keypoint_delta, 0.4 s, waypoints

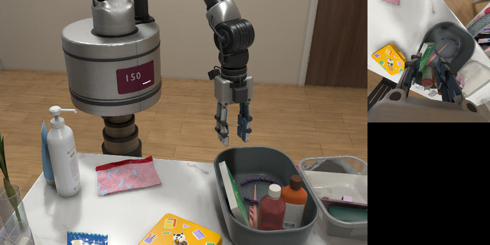R 128 558 901, 4 100 -8, 95 -1 32, 44. Camera 788, 0 50 86, 100 0 0

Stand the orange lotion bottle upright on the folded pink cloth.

R592511432570476419546478462
